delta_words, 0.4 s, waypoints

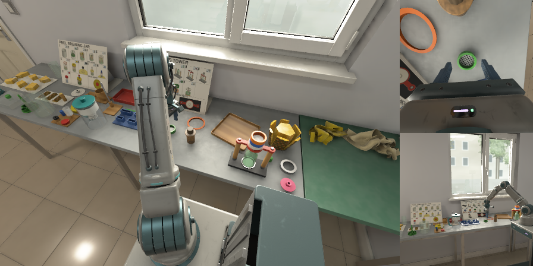R -156 657 651, -1 100 0, -56 0 -83, 72. Base. Head -72 49. Camera 734, 0 75 66, 100 0 0

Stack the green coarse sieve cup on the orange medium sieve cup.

R left 11 down 54 away 6 ccw 1 B500500500
